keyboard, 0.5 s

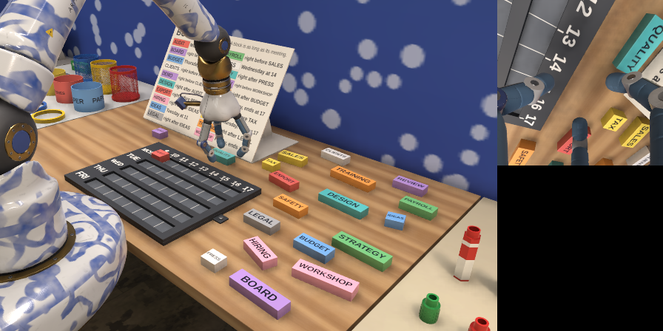R -51 446 988, 8 99 10, 69 -13 71, 58, tips 0 -37 146, 32 19 147, -32 18 147. Base. Camera 514, 0 44 90, 100 -1 0

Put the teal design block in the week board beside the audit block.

> d99 r1 s52 x1
